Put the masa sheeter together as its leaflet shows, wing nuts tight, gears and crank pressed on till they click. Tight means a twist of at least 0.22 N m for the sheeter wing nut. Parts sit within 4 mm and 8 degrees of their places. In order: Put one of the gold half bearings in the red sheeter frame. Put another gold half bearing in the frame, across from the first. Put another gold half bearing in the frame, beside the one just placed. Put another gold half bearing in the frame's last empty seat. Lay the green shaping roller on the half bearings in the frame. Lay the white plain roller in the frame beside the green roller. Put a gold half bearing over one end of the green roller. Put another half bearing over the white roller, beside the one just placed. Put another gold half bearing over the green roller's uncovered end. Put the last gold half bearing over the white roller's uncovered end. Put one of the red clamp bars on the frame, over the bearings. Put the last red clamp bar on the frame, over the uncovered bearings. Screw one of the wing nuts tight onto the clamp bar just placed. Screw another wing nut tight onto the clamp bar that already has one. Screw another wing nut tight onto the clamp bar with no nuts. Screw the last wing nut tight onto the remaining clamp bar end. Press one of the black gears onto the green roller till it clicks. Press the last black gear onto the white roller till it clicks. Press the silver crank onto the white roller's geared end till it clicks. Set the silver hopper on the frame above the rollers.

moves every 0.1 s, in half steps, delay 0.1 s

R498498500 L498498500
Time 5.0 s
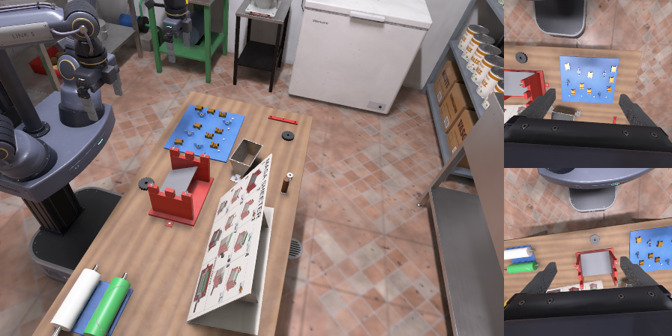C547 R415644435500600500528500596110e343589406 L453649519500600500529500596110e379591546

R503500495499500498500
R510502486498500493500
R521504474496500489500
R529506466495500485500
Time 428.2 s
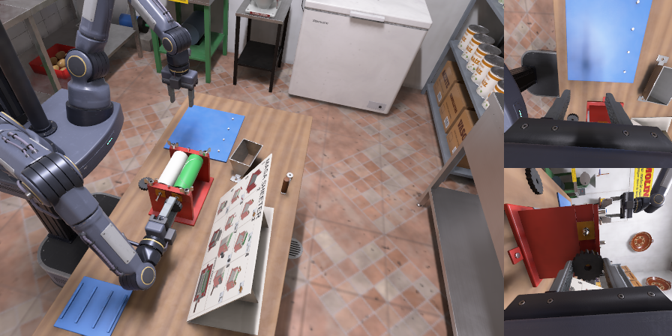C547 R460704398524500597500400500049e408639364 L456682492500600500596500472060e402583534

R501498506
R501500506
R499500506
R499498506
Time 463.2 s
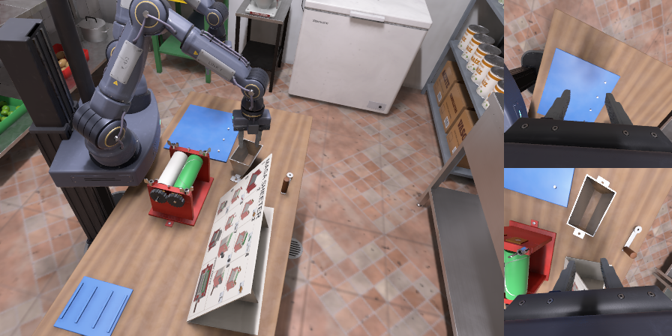C547 R518685449500600500600500507042e449594465 L484682544500600500600500508060e419583564

R540512538500528498500
R545518527500524498500
R550522514502518500497
R552526504502514500500e550548506
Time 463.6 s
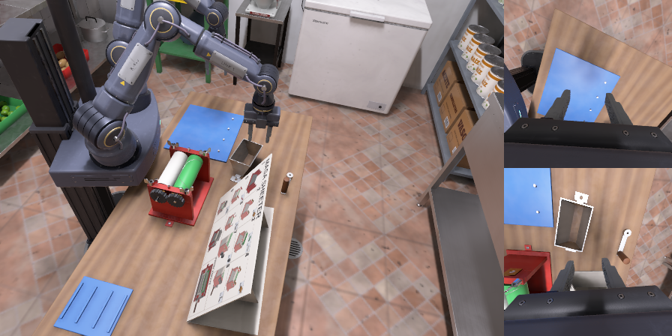C547 R527689457500600499599500489047e457602470 L484682544500600500600500508060e418583564

R556530499500514498500
R556530499500514498507
R556528497500514498500
R558530497500514498500
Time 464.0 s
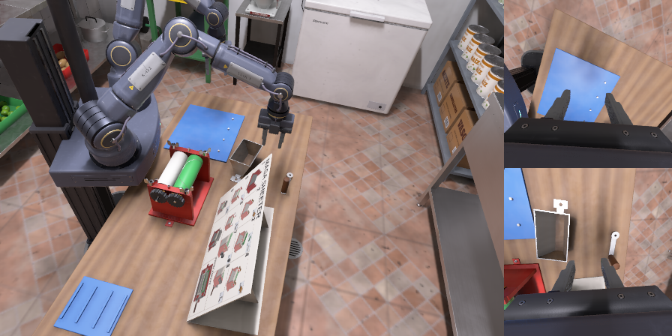C547 R540695457500600500597500478044e467613469 L484682544500600500600500508060e418583564

R556530497500514500500
R552532498500516500500
R548538497500514498500
R536546496500508498500
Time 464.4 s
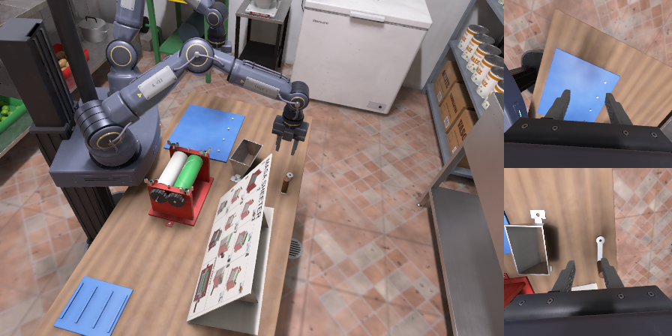C547 R552702457499600499594500467044e477626465 L484682544500600500600500508060e418583564

R524550495500504498500
R515558497
R511562498
R507564498
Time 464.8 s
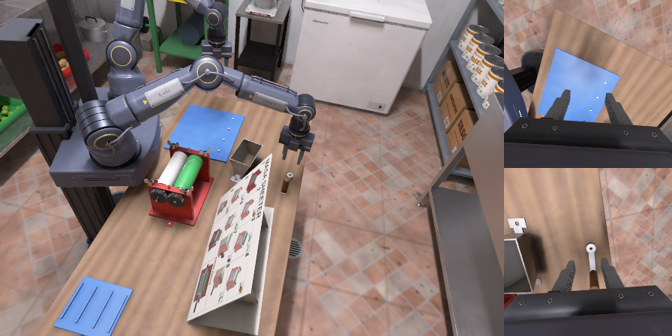C547 R557714457500600499593500464044e482635463 L484682544500600500600500508060e418583564

R505564497
R500554498
R499544498e508534502
R498530500
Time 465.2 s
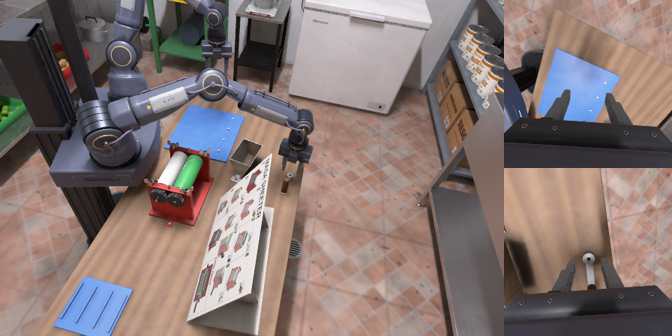C547 R558727456500600500593500464044e484643463 L484682544500600500600500508060e418583564

R498522500
hold
R499502498
R498498500
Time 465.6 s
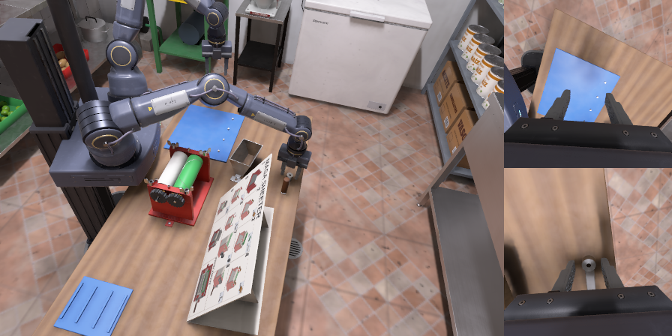C547 R558731456500600500593500464044e485645463 L484682544500600500600500508060e418583564

hold
R498500500500500500494
R499504498
R499508498500500500489
R499510498
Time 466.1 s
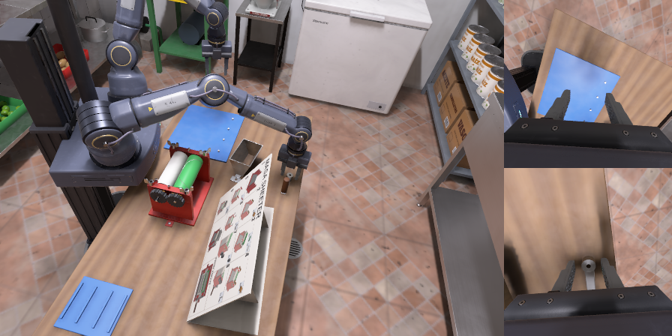C547 R558733456500600499593500464037e485646463 L484682544500600500600500508060e418583564

R498508500
R498504500
hold
R498500500500500500477
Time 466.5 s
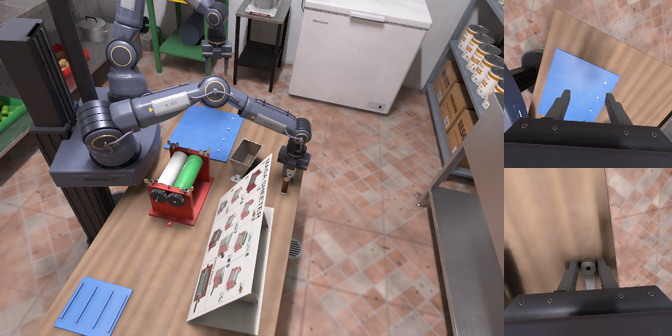C547 R558734456500600499593500464033e485647462 L484682544500600500600500508060e418583564

hold
hold
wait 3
R499490498
R499478498
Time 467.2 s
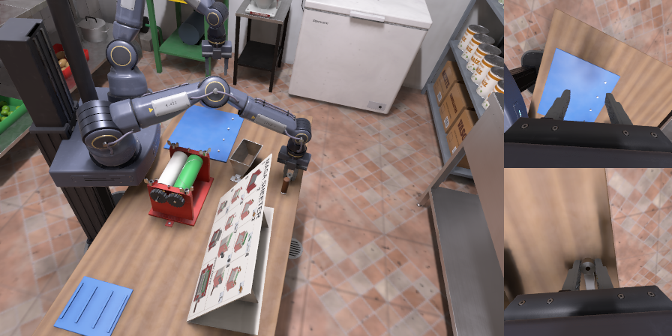C547 R558734456500600499593500464023e485647462 L484682544500600500600500508060e418583564

R498466500
R496456499
R494448501
R491446504
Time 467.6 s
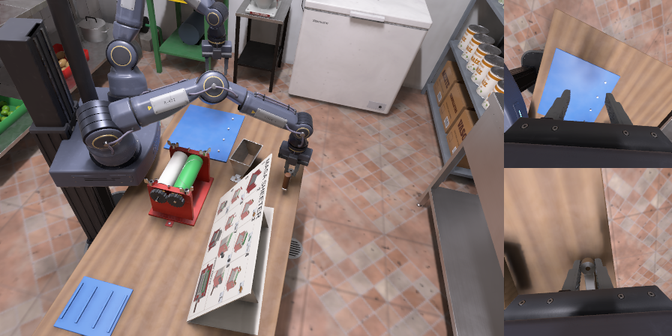C547 R558725456500600500593500464023e484641463 L484682544500600500600500508060e418583564

R490446506
R488446505
R486444505
R486446505
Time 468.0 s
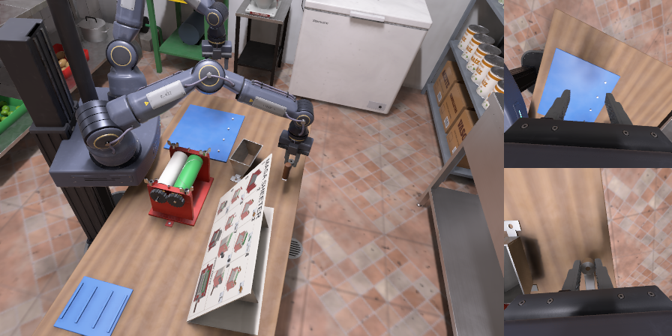C547 R556714458500600499593500464023e481633464 L484682544500600500600500508060e418583564

R488452505
R491462504
R493472504e494492507
R493480502e497496505
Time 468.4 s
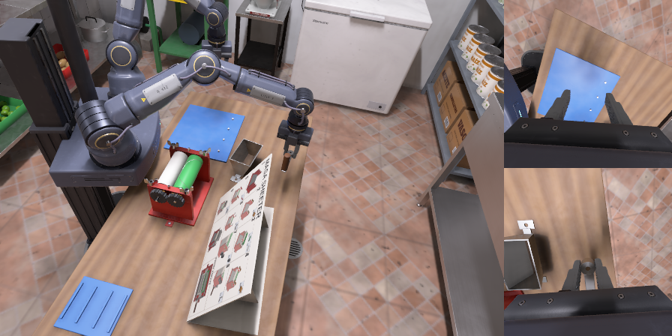C547 R554705459500600499593500464023e478628466 L484682544500600500600500508060e419583564

R496490501e498500501
Re500502498
hold
hold
R488492497
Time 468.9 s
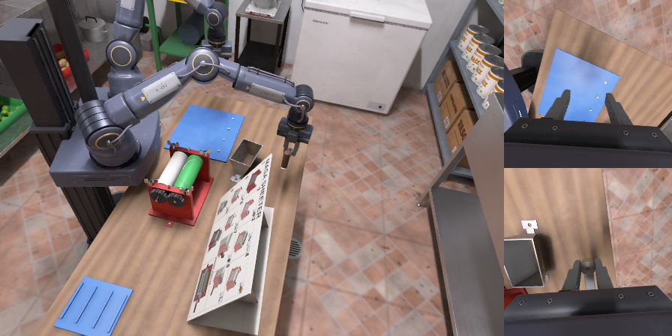C547 R554704459500600499593500464023e478627466 L484682544500600500600500508060e418583564

R478486499
R467478500500498500500
R457474500
R451468500500498500500
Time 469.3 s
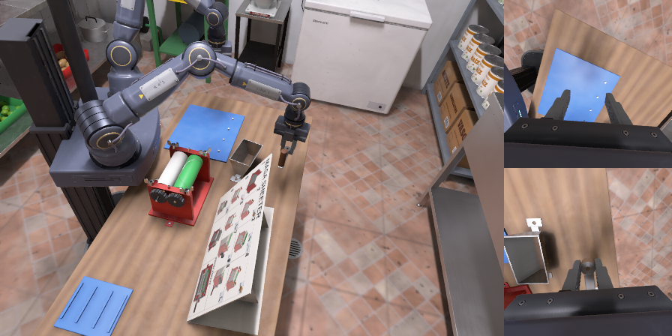C547 R549701459500600500594500465023e473620469 L484682544500600500600500508060e418583564

R446464501
R444464501500498500500e457458518
R444466501
R442466501500498502500
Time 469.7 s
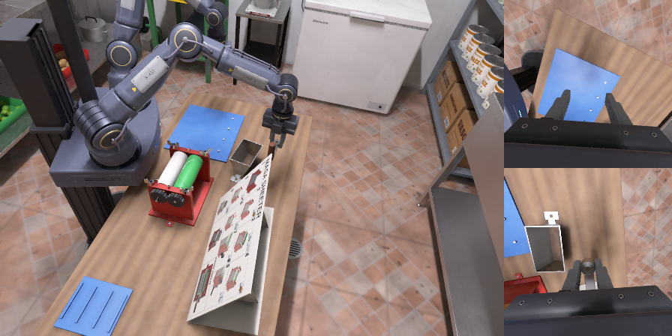C547 R538694460501600500594499466023e462610472 L484682544500600500600500508060e418584564

R442464501
R445466499500498502500
R445468497
R447474489500498500500
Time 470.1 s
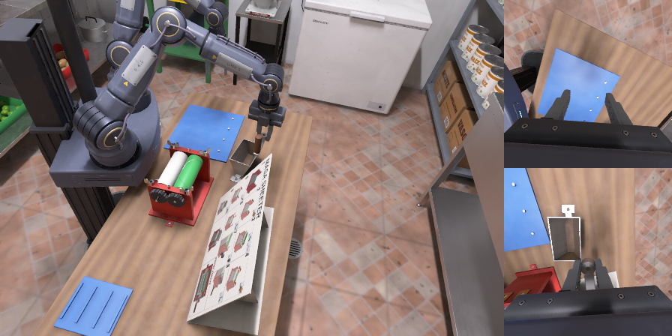C547 R526687460500600500595500468023e452601473 L484682544500600500600500508060e418583564

R447480479502498499500
R448484469504498499500
R449488463e467470482
R450490459504498499500e470472480
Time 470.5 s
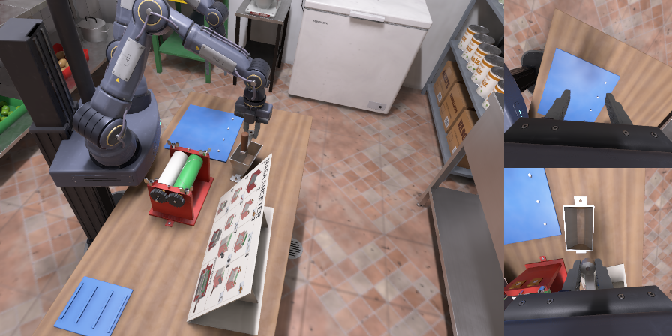C547 R515683455501600502595500469023e443593469 L484682544500600500600500508060e418583564

R450490459
R450490459504500499500
R450490461504500499500
R450488461504498499500
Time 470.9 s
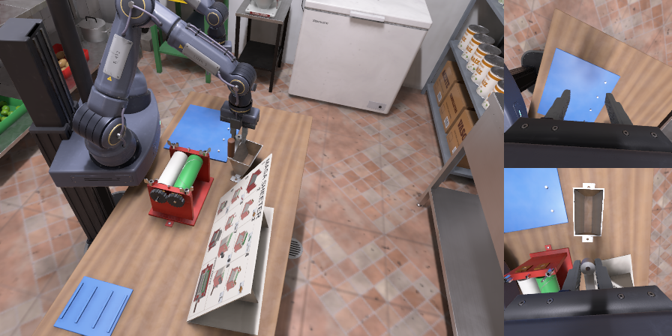C547 R505681446502600506595500469023e436586463 L484682544500600500600500508060e419583564

R450490459
R450490459504498499500
R452490462
R450488459504500499500
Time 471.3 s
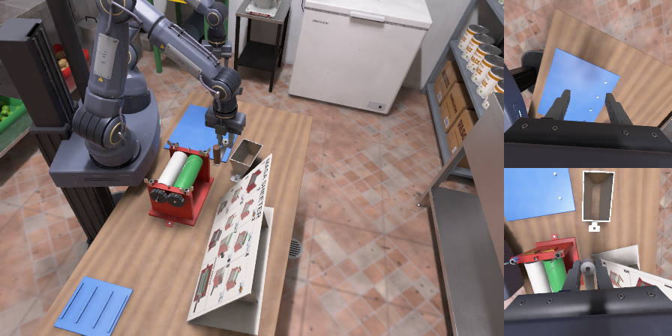C547 R494679438503600509596500471023e428581455 L484682544500600500600500508060e419583564

R452490462504500499500
R450492459504498499500
R450492459504498499500
R452494460509500498500
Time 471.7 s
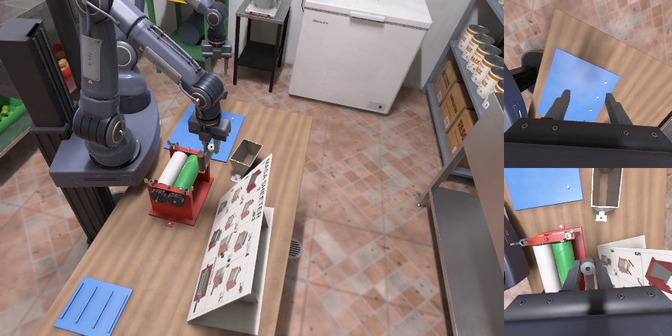C547 R484677429504599513596500471023e419577445 L484682544500600500600500508060e419583564

R456498459515500495500
R459502455522498493500
R461504456525498492500
R461504458525498492500
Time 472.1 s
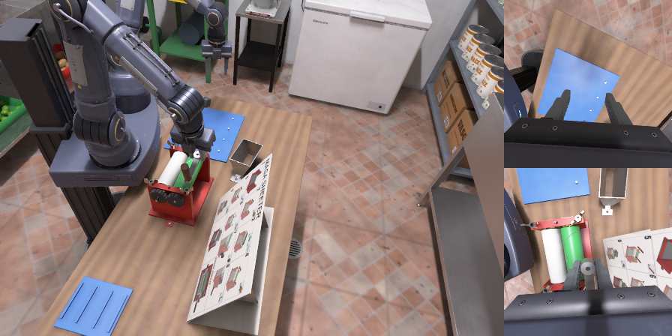C547 R475677420508596526596499472023e412576430 L484682544500600500600500508060e419583564

R463504458522498493500
R461504458522500493500
R461504456524500493500
R461504456525498492500
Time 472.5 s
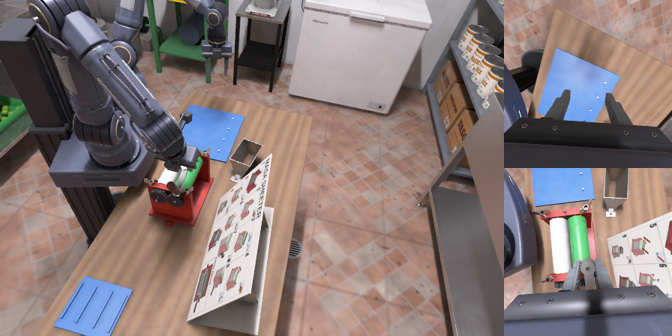C547 R467679410514589543596499472023e411577419 L484682544500600500600500508060e419583564

R461504456525498492500e504512441
R461504456525500492500e497516436
R460504453525500492500
R459502455525498492500
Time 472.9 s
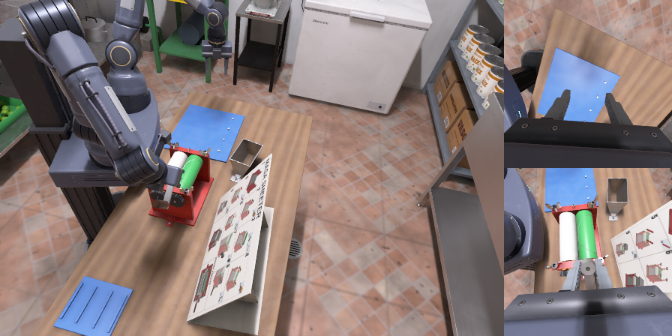C547 R460680401519578559596498473023e409580405 L484682544500600500600500508060e419583564

R461502458524498493500
R468506463524498493500e452544418
R474512471525498492500e444554415
R479518483527500492500e443562419
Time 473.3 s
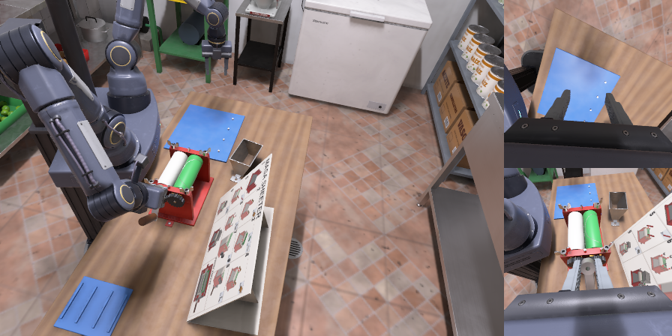C547 R452681392522565573596497474023e399590386 L484682544500600500600500508060e419583564

R484522490526500494500e452566425
R485524494526498494500e464568434
R486524497526498494500
R488524497526498494500e468576443
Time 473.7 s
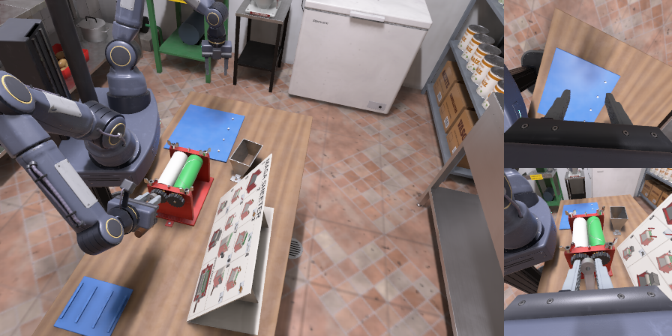C547 R449686389524547585597498474023e391604372 L484682544500600500600500508060e419584564

R488526497529498492500e462586444
R487526495529498492500e468586451
R487526495528500494500e471588458
R489526495526500494500e470592464
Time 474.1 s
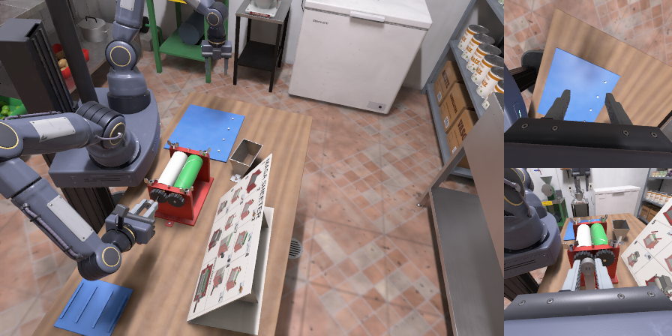C547 R447692388525527593597499475023e384624360 L484681544500600500600500508060e419583564

R488526497526498494500
R488526499528498494500
R490526506526498494500e486582482
R497526520515500495500e478574491
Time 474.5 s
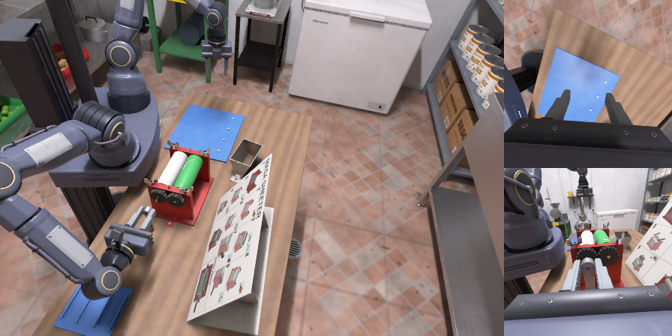C547 R444698387524506597597500476023e380642355 L484681544500600500600500508060e419583564

R503526532507500498500
R506520536
R510514537
R507506530
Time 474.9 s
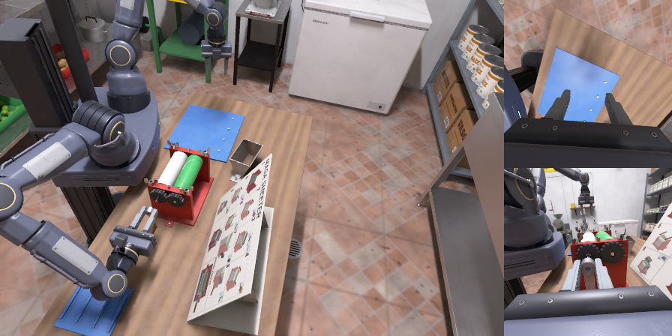C547 R445703393524500597597500476023e378649354 L484682544500600500600500508060e419583564

R505502522
R501498513
hold
hold
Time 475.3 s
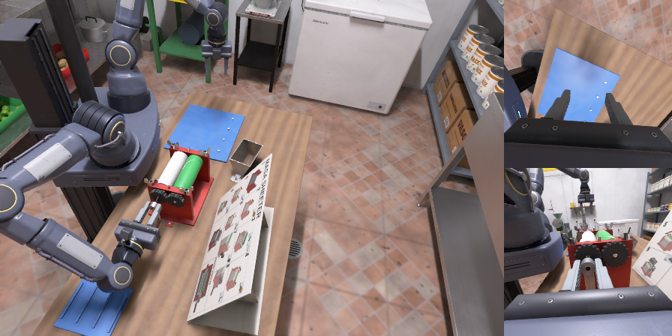C547 R446704397524500597597500476023e378649354 L484681544500600500600500508060e419583564

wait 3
R500500502
hold
hold
R500498502
hold
R499498504
R499498506
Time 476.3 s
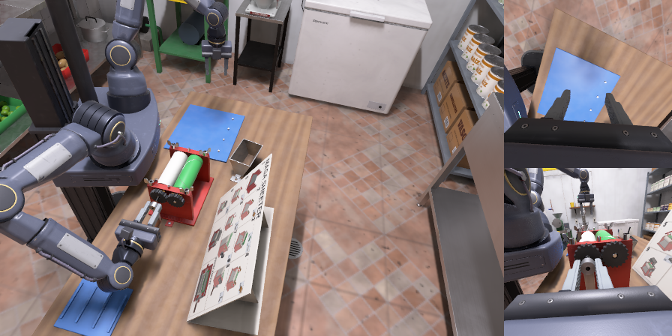C547 R447704397524500597597500476023e378649354 L484681544500600500600500508060e419583564

R500496508
R500496508
R500498508
R500498508
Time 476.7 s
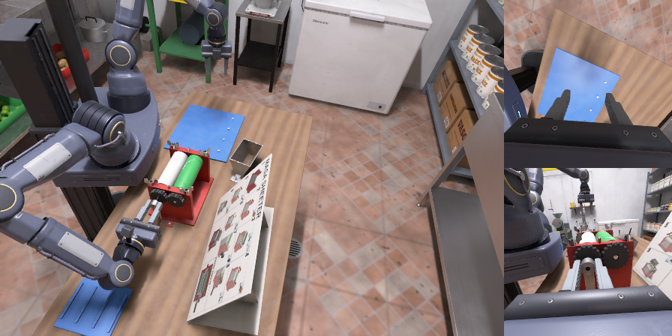C547 R447704399524500597597500476023e378649354 L484681544500600500600500508060e419583564

R500498508
R501498506
R501500506
hold
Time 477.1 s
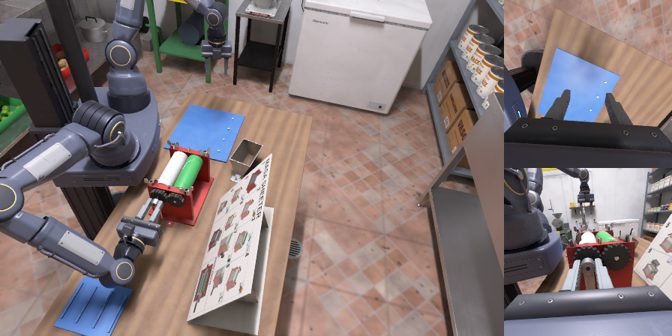C547 R447704400524500597597500476023e378649354 L484681544500600500600500508060e419583564

R499498506
R499498506
R501498506
R501498506
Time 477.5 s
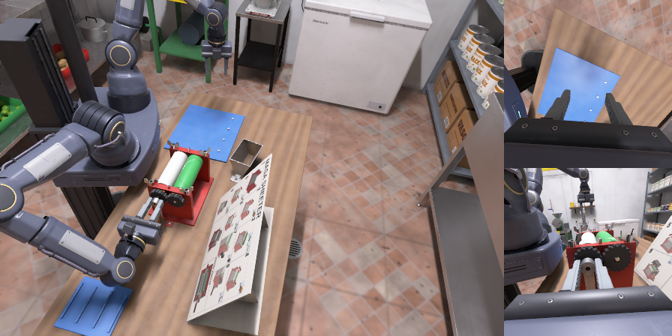C547 R447704401524500597597500476023e378649354 L484681544500600500600500508060e419583564

R501498506
R499498506
R499498506
R501498506
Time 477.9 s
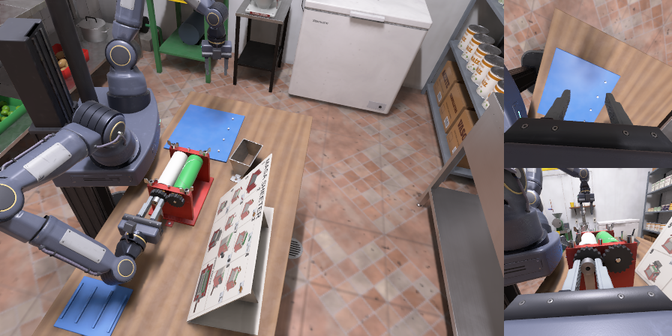C547 R448704402524500597597500476023e378649354 L484681544500600500600500508060e419583564

R501498506
R499498506
R499498506
hold
